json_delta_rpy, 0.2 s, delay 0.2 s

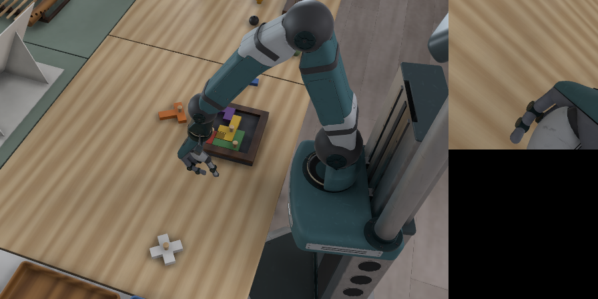R 391 -28 68, -50 16 -85, 82 -23 -52, 22, tips 21 4 125, 20 42 116, 5 40 64. Base. Camera 297 764 1151, 3 -63 -78, -99 -10 4

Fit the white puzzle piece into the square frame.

{"arm": {"position": {"x": 19.2, "y": 46.5, "z": 0.1}, "rotation": {"roll": 0.6, "pitch": 1.3, "yaw": 1.0}}}
